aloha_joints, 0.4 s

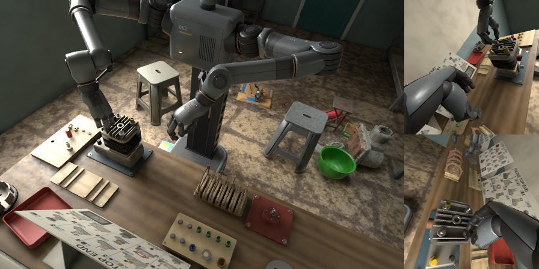R joints 87 70 -86 108 102 -54 -8, 567 -139 199, -11 -19 -98, 46 86 -22, 5, tips 16 36 123, 24 56 124, 6 60 124, -13 41 65. L joints 76 90 -76 138 72 -47 40, 504 144 243, 0 0 -100, -83 57 0, 47, tips 17 -15 124, 26 -78 125, 6 -78 125, -13 -40 66. Torso joints 686. Base. Camera 1014 399 832, -65 -24 -72, -43 90 9
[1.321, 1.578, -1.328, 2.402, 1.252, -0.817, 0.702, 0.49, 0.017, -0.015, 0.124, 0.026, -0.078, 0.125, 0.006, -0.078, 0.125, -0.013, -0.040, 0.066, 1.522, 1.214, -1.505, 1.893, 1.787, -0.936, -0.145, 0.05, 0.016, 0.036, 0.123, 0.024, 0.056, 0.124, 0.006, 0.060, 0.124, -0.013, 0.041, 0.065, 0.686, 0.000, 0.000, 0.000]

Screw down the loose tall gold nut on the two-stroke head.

[1.321, 1.573, -1.328, 2.397, 1.253, -0.818, 0.701, 0.49, 0.016, -0.015, 0.124, 0.026, -0.079, 0.125, 0.006, -0.079, 0.125, -0.013, -0.040, 0.066, 1.575, 1.235, -1.629, 2.049, 1.299, -0.999, 1.030, 0.00, 0.023, 0.072, 0.104, 0.023, 0.043, 0.118, 0.006, 0.039, 0.114, -0.013, 0.041, 0.061, 0.686, 0.000, 0.000, 0.000]
